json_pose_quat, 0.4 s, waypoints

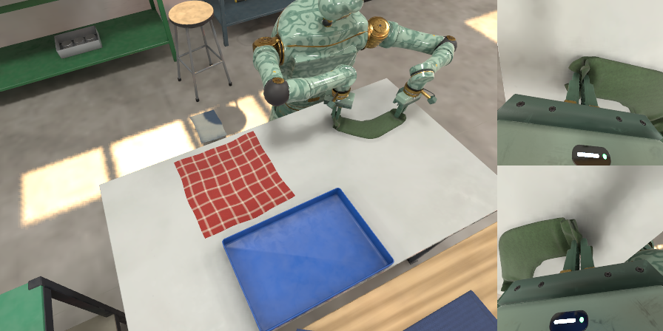R 379 1 44, 3 4 -100, -58 -82 -5, 5. L 423 282 18, 2 -7 -100, 31 -95 7, 6. Base. Camera 1179 -546 992, -56 11 -82, 24 97 -4
{"right": {"position": [0.379, 0.001, 0.044], "rotation": [0.025, -0.953, 0.303, -0.005], "gripper": 0.005}, "left": {"position": [0.423, 0.282, 0.018], "rotation": [0.034, 0.987, 0.155, 0.006], "gripper": 0.006}, "base": [0.000, 0.000, 0.000]}

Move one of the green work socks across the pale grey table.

{"right": {"position": [0.406, 0.050, 0.067], "rotation": [0.015, -0.975, 0.223, -0.003], "gripper": 0.003}, "left": {"position": [0.423, 0.282, 0.017], "rotation": [0.033, 0.987, 0.156, 0.005], "gripper": 0.003}}
